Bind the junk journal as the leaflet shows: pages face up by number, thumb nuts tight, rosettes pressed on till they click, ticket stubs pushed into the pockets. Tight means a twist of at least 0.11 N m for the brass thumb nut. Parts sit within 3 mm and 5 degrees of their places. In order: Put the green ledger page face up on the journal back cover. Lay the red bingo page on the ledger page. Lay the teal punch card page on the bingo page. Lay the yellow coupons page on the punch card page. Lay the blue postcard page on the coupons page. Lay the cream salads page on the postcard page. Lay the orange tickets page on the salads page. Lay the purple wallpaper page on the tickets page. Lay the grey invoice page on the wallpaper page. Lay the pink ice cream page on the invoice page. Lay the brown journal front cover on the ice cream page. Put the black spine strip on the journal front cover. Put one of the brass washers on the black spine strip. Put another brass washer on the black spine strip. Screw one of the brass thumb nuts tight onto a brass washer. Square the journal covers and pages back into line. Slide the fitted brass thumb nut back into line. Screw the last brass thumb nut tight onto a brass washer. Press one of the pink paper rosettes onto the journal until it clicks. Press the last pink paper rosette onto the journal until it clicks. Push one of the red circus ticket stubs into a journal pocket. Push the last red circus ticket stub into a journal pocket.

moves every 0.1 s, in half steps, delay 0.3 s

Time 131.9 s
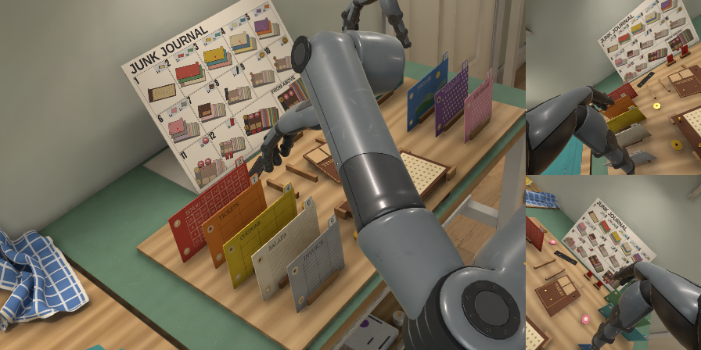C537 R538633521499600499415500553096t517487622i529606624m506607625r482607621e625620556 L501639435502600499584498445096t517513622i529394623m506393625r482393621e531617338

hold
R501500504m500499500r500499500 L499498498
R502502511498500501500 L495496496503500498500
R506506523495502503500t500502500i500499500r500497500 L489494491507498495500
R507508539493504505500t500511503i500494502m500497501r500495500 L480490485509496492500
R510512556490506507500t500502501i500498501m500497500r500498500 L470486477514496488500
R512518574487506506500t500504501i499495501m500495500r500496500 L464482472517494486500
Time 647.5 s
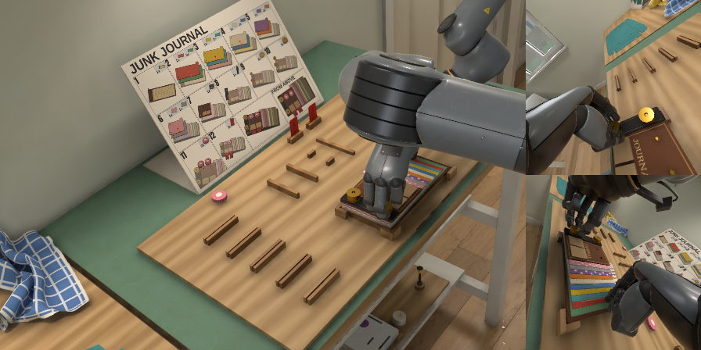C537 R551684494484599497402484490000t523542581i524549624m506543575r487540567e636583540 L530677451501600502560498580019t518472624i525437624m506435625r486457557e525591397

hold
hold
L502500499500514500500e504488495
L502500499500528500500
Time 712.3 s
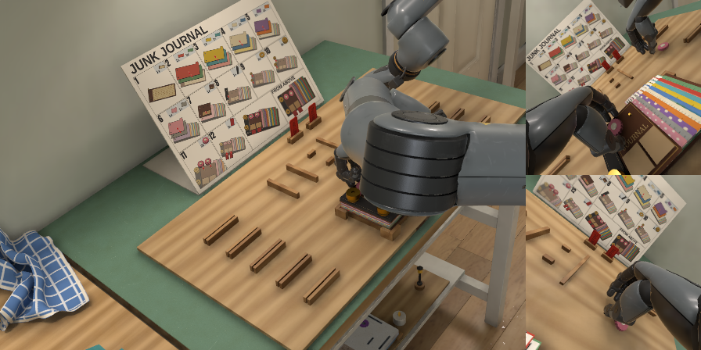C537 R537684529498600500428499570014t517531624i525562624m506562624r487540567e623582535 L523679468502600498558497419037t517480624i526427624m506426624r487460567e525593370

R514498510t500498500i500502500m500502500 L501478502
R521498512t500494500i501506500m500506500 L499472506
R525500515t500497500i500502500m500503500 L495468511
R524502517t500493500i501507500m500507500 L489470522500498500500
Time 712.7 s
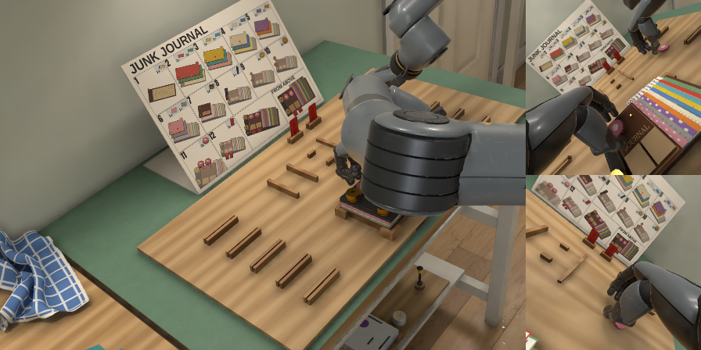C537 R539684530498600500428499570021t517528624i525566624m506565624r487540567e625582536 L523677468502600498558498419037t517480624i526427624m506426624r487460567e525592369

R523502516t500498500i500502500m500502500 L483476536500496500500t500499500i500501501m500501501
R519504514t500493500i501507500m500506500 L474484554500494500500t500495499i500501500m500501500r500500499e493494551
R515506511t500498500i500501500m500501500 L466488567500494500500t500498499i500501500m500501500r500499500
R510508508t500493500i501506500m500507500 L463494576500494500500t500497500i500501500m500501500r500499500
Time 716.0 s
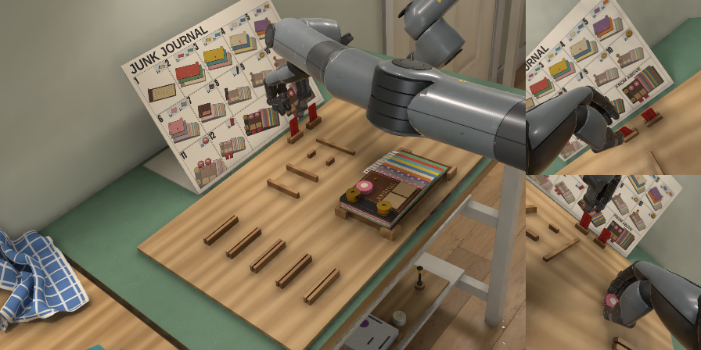C537 R547689535498600500428499570022t517529623i525567624m506567624r487540564e630584539 L493672529502600498572498431023t517473623i525433625m506433625r487460567e534611428

R500498500
R500496500t500502500r500501498
R500490500
R502484499r500501500
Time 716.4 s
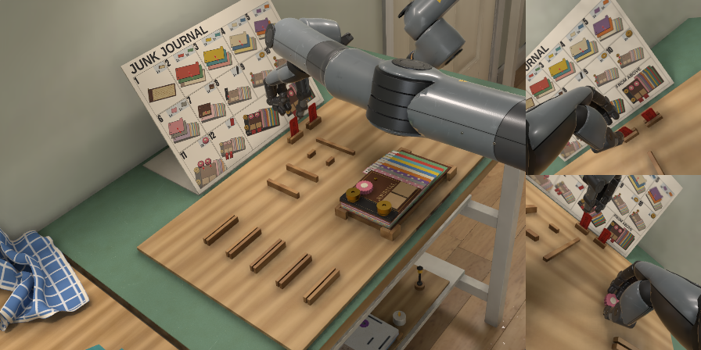C537 R546689535498600500428499570021t517529623i525568624m506566624r487540560e630584539 L493672529502600498572498431023t517473623i525433625m506433625r487460567e534611428

R502484499
R502490499
R500494500
hold
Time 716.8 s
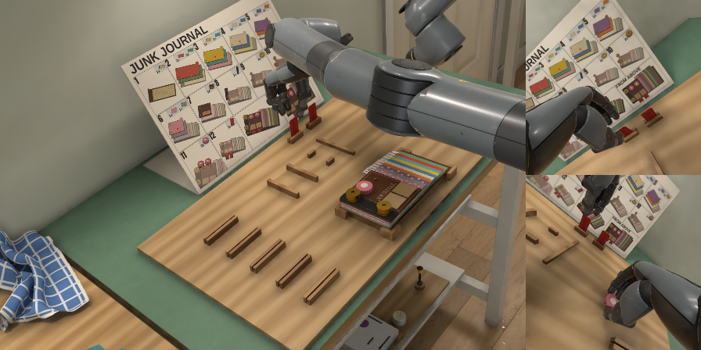C537 R547686535498600500428499570022t517528623i525567624m506566624r487541559e632583539 L493672529502600498572498431023t517473623i525433625m506433625r487460567e534611428

hold
hold
R501496497
R498492494
R497486488
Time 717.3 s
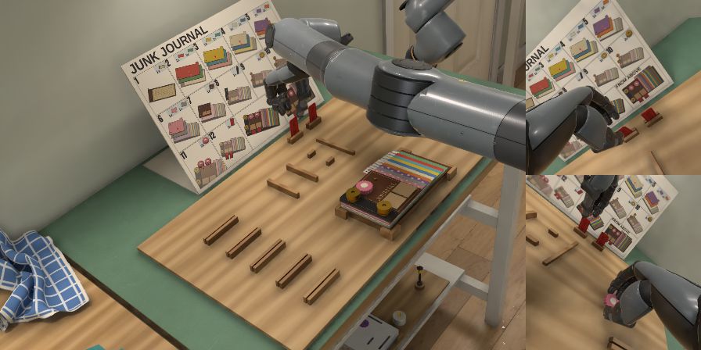C537 R547685535498600500428499570022t517528623i525567624m506566624r487541559e632582539 L493672529502600498572498431023t517473623i525433625m506433625r487460567e534611428

R495480482
R494474473
R492468464
R488468455
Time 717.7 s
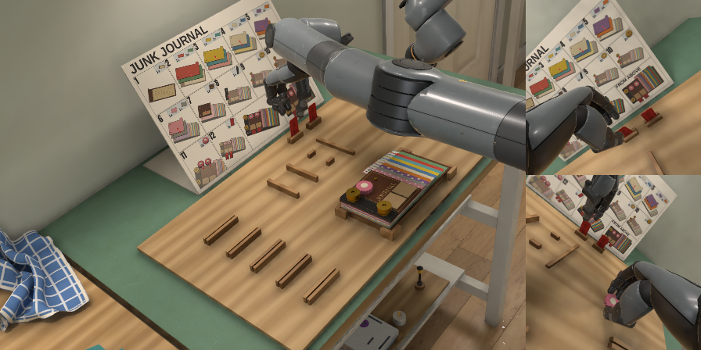C537 R546682533498600500428499570022t517528623i525567624m506566624r487541559e632581538 L493672529502600498572498431023t517473623i525433625m506433625r487460567e534611428

R484474445
R480480436
R479488427
R477492421t501504499r500500501
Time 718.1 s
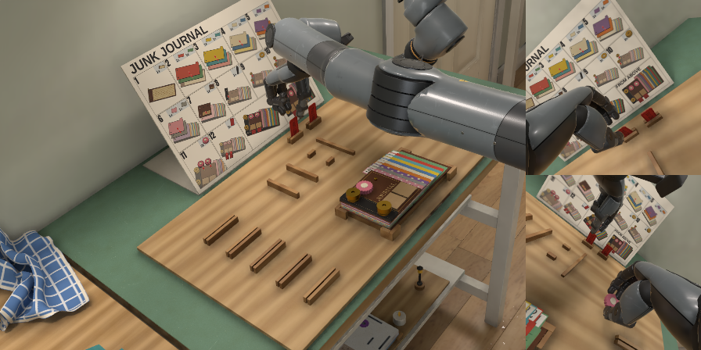C537 R543676523498600500428499570022t517528623i525567624m506566624r487541559e630578536 L493672529502600498572498431023t517473623i525433625m506433625r487460567e534611428

R478494418
R480494417e444490461
R478496415t501505499i500497500m500499500r500500499
R477496417r500501498
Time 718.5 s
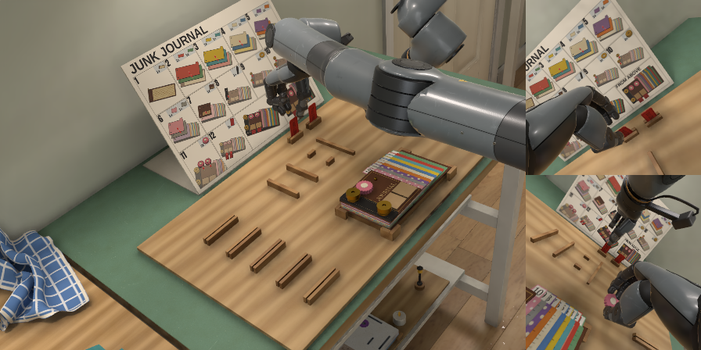C537 R539674507498600500428499570022t517529623i525567624m506566624r487541560e619576530 L493672529502600498572498431023t517473623i525433625m506433625r487460567e534611428

R477498421i500496499
R477500428m500498499
R480504436
R484506448
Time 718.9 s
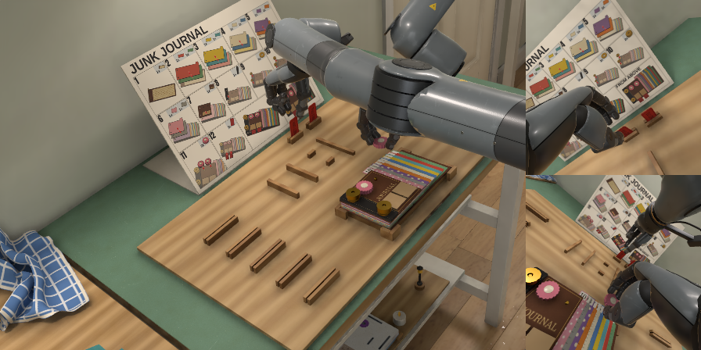C537 R534673489498600500428499570021t517529623i525568625m506566624r487542559e607575521 L493672529502600498572498431023t517473623i525433625m506433625r487460567e534611428

R487510463
R491514477
R495516489
R498514497
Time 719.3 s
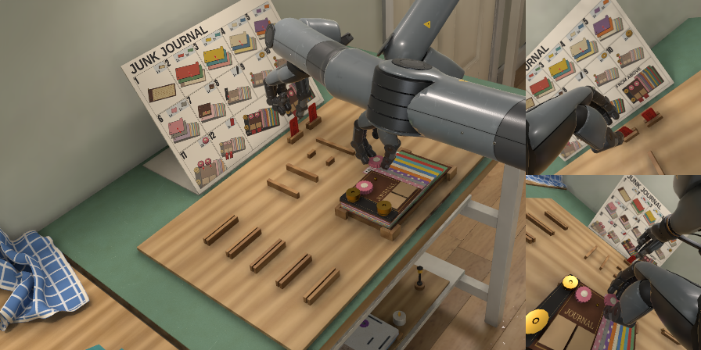C537 R530674477499600500428499570021t517529623i525567624m506565624r487542558e599577514 L493672529502600498572498431023t517473623i525433625m506433625r487460567e534611428

R500510500
R500506500
hold
hold
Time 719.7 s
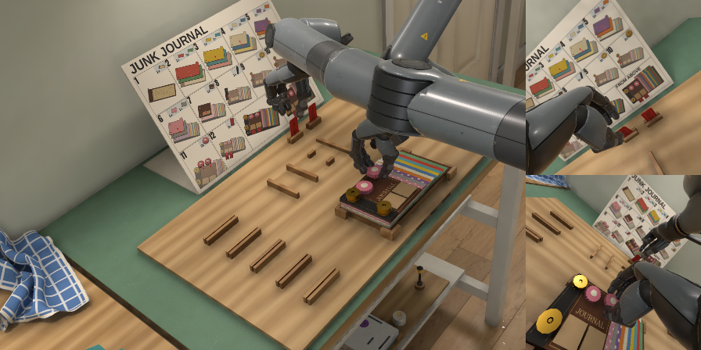C537 R529677476498600500428499570021t517529623i525567624m506565624r487542558e597579512 L493672529502600498572498431023t517473623i525433625m506433625r487460567e534611428

hold
R502500499
hold
R501500497
R501500497e499496491
R501502497
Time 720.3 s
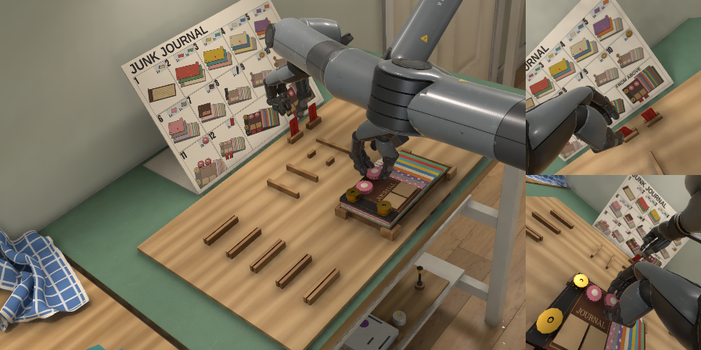C537 R529678476498600499428499570021t517529623i525567624m506565624r487542558e597579512 L493672529502600498572498431023t517473623i525433625m506433625r487460567e534611428

R502502499
R502504499
hold
R500504500
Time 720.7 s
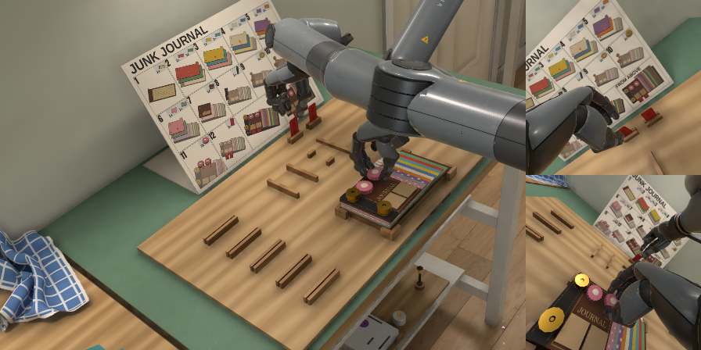C537 R529678475498600500428499570021t517529623i525567624m506565624r487542558e597579511 L493672529502600498572498431023t517473623i525433625m506433625r487460567e534611428

R500504500
R502504499 L500500500
hold
R500502500
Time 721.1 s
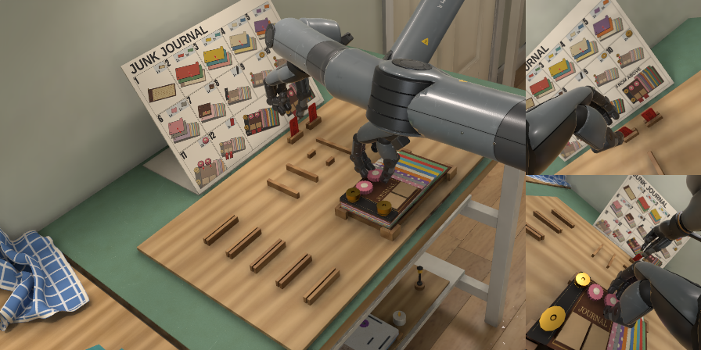C537 R529679475498600500428499570021t517529623i525567624m506565624r487542558e597579511 L493672529502600498572498431023t517473623i525433625m506433625r487460567e534611428

hold
hold
hold
Rt500503500i500498500m500499500
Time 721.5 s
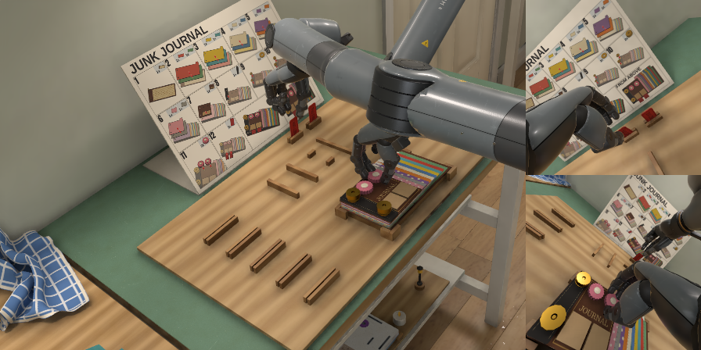C537 R529680475498600500428499570021t517529623i525567624m506565624r487542558e596580511 L493672529502600498572498431023t517473623i525433625m506433625r487460567e534611428

Rt499500500i500499500m500499500
Rt500499500i500501500m500501500
Rt500498500i500502500m500502500
Rt501498500i500503500m500503500
Rt500497500i500503500m500503500
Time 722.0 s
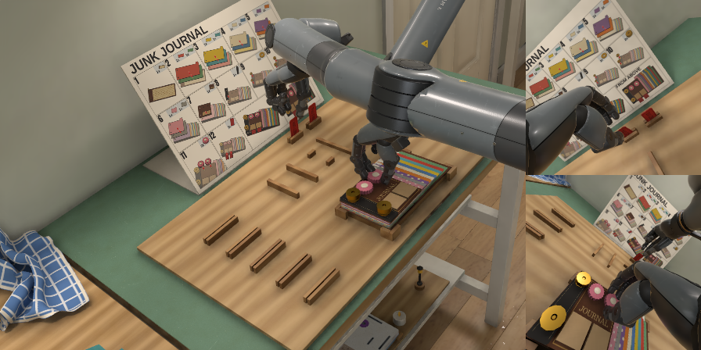C537 R529680475498600500428499570023t517527623i525568624m506566624r487542558e596579511 L493672529502600498572498431023t517473623i525433625m506433625r487460567e534611428

Rt500493500i501505500m500507500r500499503
Rr500499505
Rt500495500r500499505
Rr500499505
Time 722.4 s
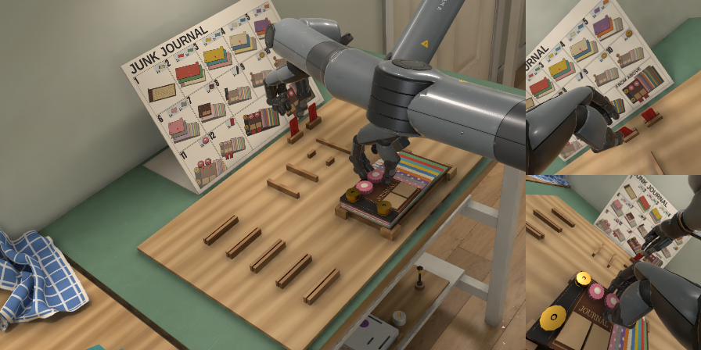C537 R529680475498600500428499570033t517522623i526573624m506572624r487542560e596580511 L493672529502600498572498431023t517473623i525433625m506433625r487460567e534611428

hold
hold
Rr500500501
Rr500500501
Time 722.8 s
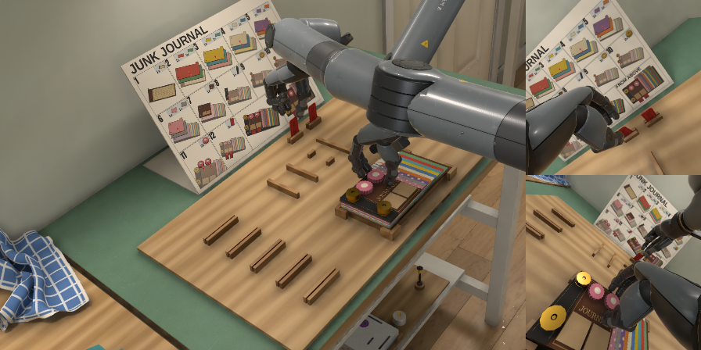C537 R529680475498600500428499570038t517519623i526574625m506574624r487540566e596580511 L493672529502600498572498431023t517473623i525433625m506433625r487460567e534611428

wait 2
R500498500
R500494500
R500486500
R500484500t500503500i500498500m500498500
R500486500t500504500m500499500
R500490500t501517497i499492499m500493499r500500498
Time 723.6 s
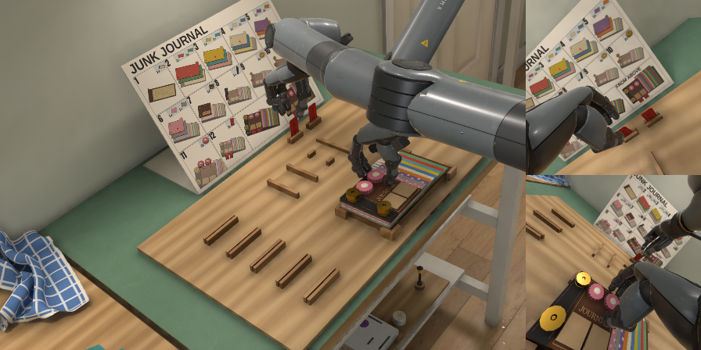C537 R529679475498600500428499570039t517519623i526574625m506574624r487540567e597579511 L493672529502600498572498431023t517473623i525433625m506433625r487460567e534611428

Rt500501500i500499500m500500501r500499500
Rt501512497i499493499m500494499r500500499
Rt500497502i500499501m500499501r500500501
Rt500500501i500497500m500496500
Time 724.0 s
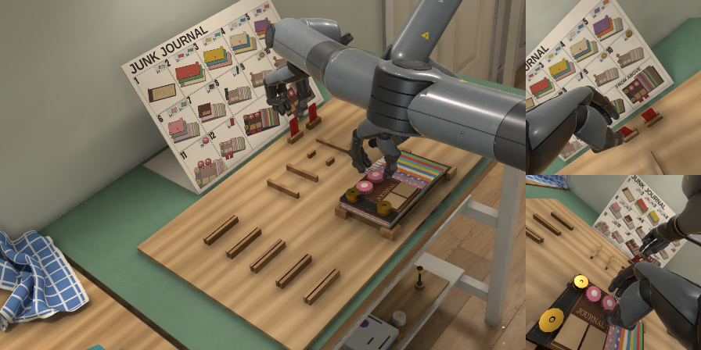C537 R529676475498600500428499570025t517528622i526569624m506570624r487540566e598578511 L493672529502600498572498431023t517473623i525433625m506433625r487460567e534611428

Rt499498502i500498501m500497501
R500498500t500507498i500496499m500496499r500500499
Rt500501500i500499500m500499500r500500501
Rt500499500i500499500m500499500
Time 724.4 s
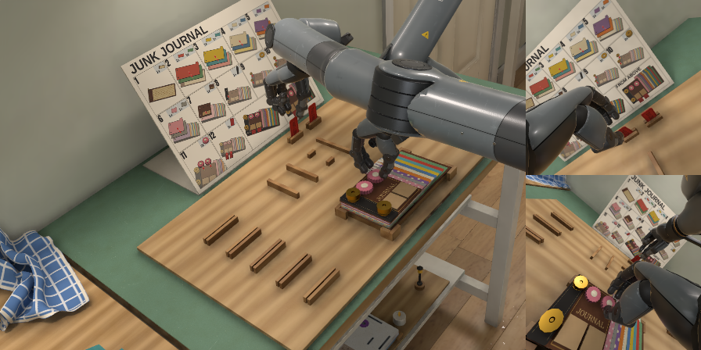C537 R529676475498600500428499570022t517528624i525567625m506567624r487540566e598578511 L493672529502600498572498431023t517473623i525433625m506433625r487460567e534611428

Rt500499501i500499501m500498501r500500501
Rt500503500i500496500m500496500
Rt500504500i500495500m500495500
Rt500501500i500499500m500499500
Rt501509497i500495498m500495498r500500498
